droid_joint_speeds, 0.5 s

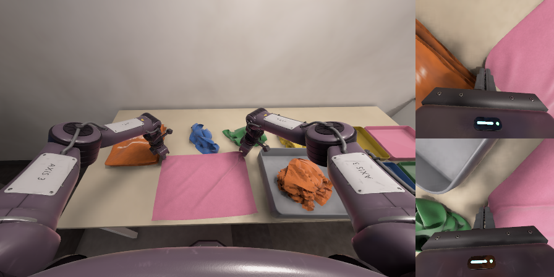R joints 75 17 -113 43 -59 10 72, 606 -211 50, 2 2 -100, -76 65 0, 2. L joints 76 21 -120 45 -53 14 77, 598 253 34, 3 -2 -100, -72 -70 0, 1. Torso joints 844. Base. Head 0 50. Camera 135 1 755, 64 0 -77, 0 -100 0

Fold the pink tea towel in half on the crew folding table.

[0.13, 0.67, 0.10, 1.00, 0.26, -0.23, -0.25, 1.00, 0.20, 0.71, 0.08, 1.04, 0.27, -0.32, -0.26, 1.00, 0.000, 0.000, 0.000, 0.000, 0.00, 0.00]
